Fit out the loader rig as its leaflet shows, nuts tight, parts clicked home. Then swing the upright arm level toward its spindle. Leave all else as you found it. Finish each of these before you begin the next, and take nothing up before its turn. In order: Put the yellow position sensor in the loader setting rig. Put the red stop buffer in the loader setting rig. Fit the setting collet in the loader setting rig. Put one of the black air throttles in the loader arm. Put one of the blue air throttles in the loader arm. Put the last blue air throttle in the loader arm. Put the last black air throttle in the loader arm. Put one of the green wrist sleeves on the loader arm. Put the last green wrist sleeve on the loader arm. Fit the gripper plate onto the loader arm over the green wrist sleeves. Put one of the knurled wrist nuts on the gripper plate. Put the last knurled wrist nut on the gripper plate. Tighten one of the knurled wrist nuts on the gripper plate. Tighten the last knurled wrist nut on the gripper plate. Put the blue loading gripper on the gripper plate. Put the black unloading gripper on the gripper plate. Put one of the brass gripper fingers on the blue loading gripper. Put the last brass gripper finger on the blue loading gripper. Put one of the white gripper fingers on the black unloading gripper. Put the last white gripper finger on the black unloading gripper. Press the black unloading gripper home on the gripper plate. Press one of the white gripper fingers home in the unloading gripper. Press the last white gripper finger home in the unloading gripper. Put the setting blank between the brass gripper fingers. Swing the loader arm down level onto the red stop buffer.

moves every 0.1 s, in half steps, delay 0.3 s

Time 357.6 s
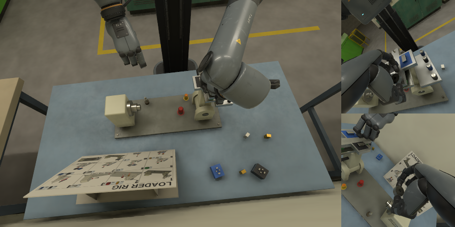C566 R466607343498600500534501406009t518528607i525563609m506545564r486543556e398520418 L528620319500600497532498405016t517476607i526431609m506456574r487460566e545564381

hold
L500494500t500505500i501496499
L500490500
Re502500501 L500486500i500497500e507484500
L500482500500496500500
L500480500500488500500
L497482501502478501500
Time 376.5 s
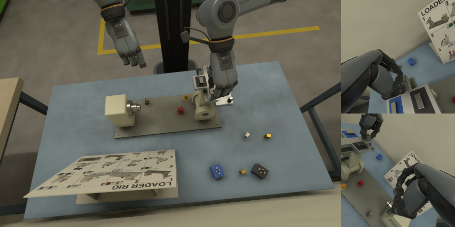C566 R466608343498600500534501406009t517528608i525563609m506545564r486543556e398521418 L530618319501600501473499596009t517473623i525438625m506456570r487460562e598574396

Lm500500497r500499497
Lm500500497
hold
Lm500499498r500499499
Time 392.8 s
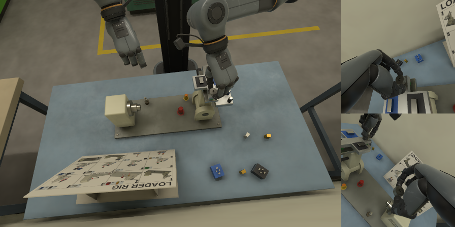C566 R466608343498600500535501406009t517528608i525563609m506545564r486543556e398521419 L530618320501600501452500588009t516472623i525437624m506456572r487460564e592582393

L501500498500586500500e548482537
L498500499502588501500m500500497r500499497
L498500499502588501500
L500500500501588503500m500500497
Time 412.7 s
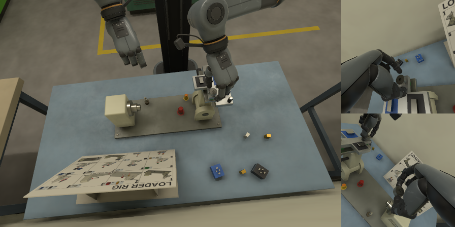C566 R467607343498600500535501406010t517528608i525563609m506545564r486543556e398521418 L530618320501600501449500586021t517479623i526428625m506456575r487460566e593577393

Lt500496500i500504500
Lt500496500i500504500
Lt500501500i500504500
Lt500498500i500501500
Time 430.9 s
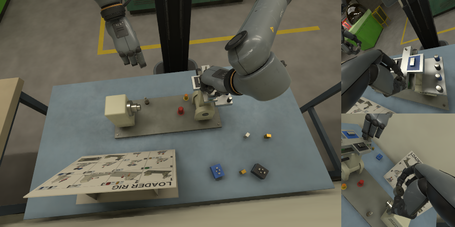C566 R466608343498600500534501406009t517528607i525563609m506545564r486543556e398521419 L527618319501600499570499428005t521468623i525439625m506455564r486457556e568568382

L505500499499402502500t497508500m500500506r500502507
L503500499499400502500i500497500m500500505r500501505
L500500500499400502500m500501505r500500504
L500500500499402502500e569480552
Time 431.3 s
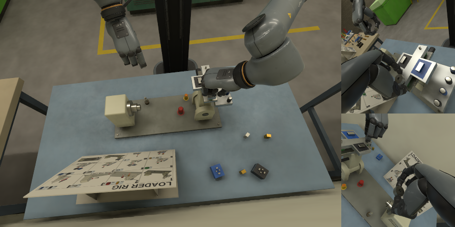C566 R467607343498600500534501406009t517528607i525563609m506545564r486543556e398521418 L528618318502600499598498481021t518479623i526427625m506455570r487460563e589571390

R497498501 L499500502499406502500i500501500
L501500503499410502500
L501500503497408501500e520514521
L502498501497404501500
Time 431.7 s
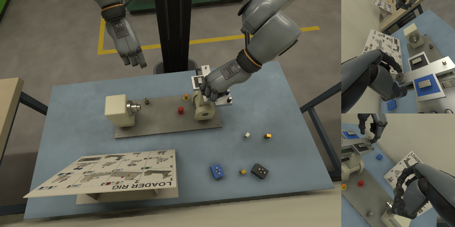C566 R467607343498600500535501406009t517528607i525563609m506545564r486543556e398521418 L529618318502600500586498551021t517479623i526428625m506456575r487460566e604568400

L500500500497402501500
L500500500497402501500
L499500502498400499500
L499500502498400499500
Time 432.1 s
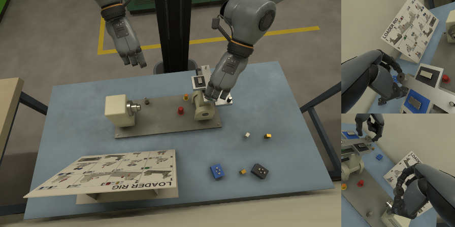C566 R467607343498600500534501406009t517528607i525563609m506545564r486543556e398520418 L530618319501600501532499595020t517479623i526428625m506456575r487460567e606571402

L499500502499418497500e449506461
L502500501499440497500e458494469
L502500501499464497500
hold
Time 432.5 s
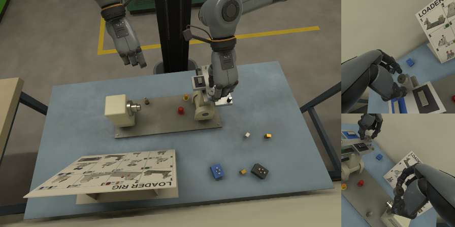C566 R467607343498600500534501406009t517528607i525563609m506545564r486543556e398520418 L530618320500600501464499593020t517479623i526428625m506456575r487460567e597575395

hold
hold
hold
Lt500496500i500504500
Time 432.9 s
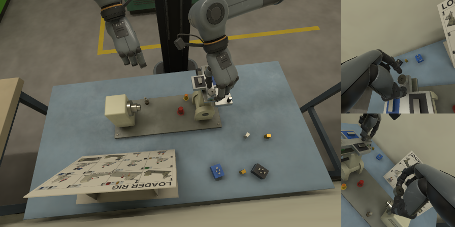C566 R467607343498600500534501406009t517528607i525563609m506545564r486543556e398520418 L530618320501600500449500586020t517479623i526428625m506456575r487460567e593574393

hold
Lt500496500i500504500
Lt500496500i500504500
Lt500496500i500504500
Lt500496500i500504500
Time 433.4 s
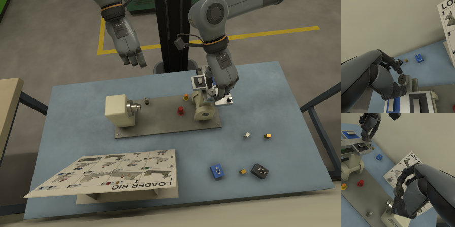C566 R467607343498600500535501406009t517528607i525563609m506545564r486543556e398520418 L530618320501600500450500586015t517476623i525432625m506456575r487460567e593574393

L500500500t500496500i500504500
Lt500496500i500504500
L500500500500506500500t500501500i500505500
L500500500500524500500t500498499i500503499
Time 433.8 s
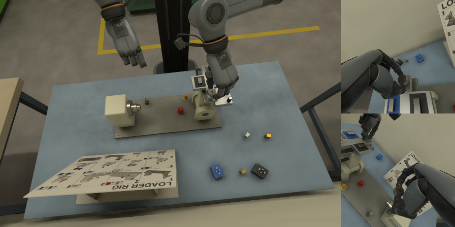C566 R467607343498600500535501406009t517528607i525563609m506545564r486543556e398520418 L530618320501600501450500586009t517472624i525437625m506456575r487460567e593574393

L501500498500544500500t501493498i500507498m500500498r500500498
L500500500500566500500t501489498i499509497m500500497r500500497e545486530
L498500499500582500500t501490498m500500497
L498500499500588500500t501491498i499510497m500500497r500500497
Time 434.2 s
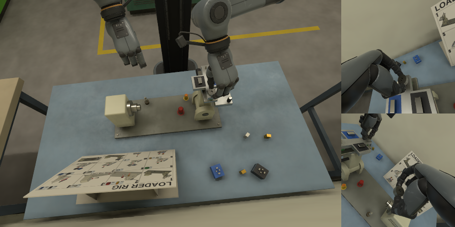C566 R467607343498600500535501406009t517528607i525563609m506545564r486543556e398520418 L530618319501600500465500594005t517470623i525440624m506456574r487459566e597574395

L496500500502588501500i499511496m500500497r500500497
L492500502502588501500t501494498i499510496m500500497r500500497
L490500506502590501500t501495499i499510496m500500497r500500497
L490498510502590501500m500500497
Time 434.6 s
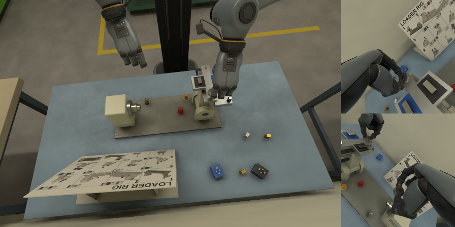C566 R467607343498600500535501406009t517528607i525563609m506545564r486543556e398521418 L531618318502600500527499596000t517462622i525441624m506456570r487459562e606570402

L489498512502588501500m500500497r500499497
L484498516502590501500m500500497
L498496511500478500500i499511497r500499498
Lt500499500m500499498r500499499
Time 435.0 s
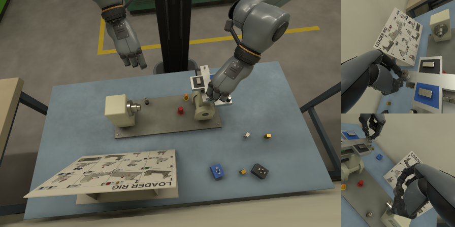C566 R467608342498600500535501406009t517528607i525563609m506545564r486543556e398521418 L531618315502600499580499561000t518457621i525441624m506456566r487459559e605568401

Lr500499499
Lt500497499i499506498
hold
hold
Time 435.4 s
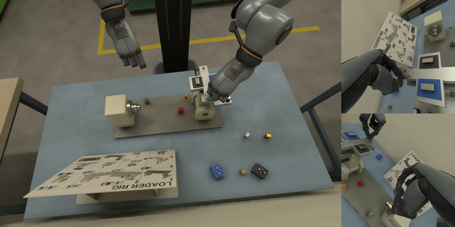C566 R467607343498600500534500406009t517528607i525563609m506545564r486543556e398521418 L532617316503600498573499568000t517457621i524448623m506455564r486458557e606567402

Lt501497499i500505498
Lt501496499
hold
L494500506
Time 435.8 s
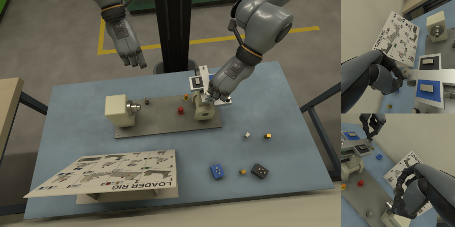C566 R467608343498600500535501406009t517528607i525563609m506545564r486543556e398521418 L531617316503600498573499568000t517457621i524450622m506455563r486457556e606567402

hold
L494498506t501496499
L497494505
L498490503
Rt502504499 L499486502i499505498
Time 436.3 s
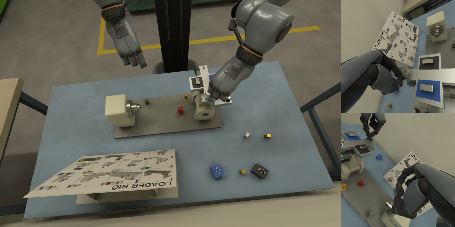C566 R467608343498600500535501406009t517528607i525563609m506545564r486543556e398521418 L531617316503600498573499568000t517457621i524450622m506455563r486457556e606567402

L500484500
L498484499t500503502i500497502m500501512r500502510
L497484501500504500500t500502502i500498502
L494486503500510500500t500501502i500500502m500500509
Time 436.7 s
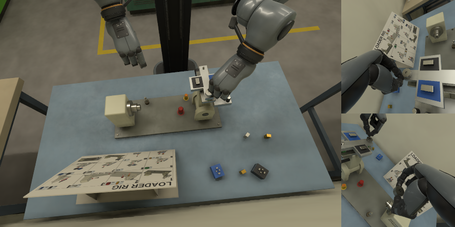C566 R467607343498600500534500406009t518528608i525563609m506545564r486543556e398521418 L531615316502600499574499568000t517457621i524450623m506455563r486457556e606566402

L490490506500518500500t501501500i500501500
L489494507502526501500t501494498i499507497m500500499r500500499
L490498506502532501500t501490497i499511496m500500497r500500497
L490500506502534501500i499507497
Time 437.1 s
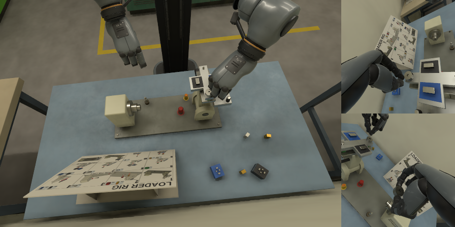C566 R467607343498600500534501406010t518528608i525563609m506545564r486543556e398521418 L530612317502600498578499562000t517459623i524448625m506456575r487459566e605566401

L489500507502532501500t501495500i500501500m500500497r500500497
L489498507502532501500t501499500i500498501m500500499r500500499
L489498507503532499500t502499500i500497501m500500501r500500502
L490498506502530501500m500500502r500500503
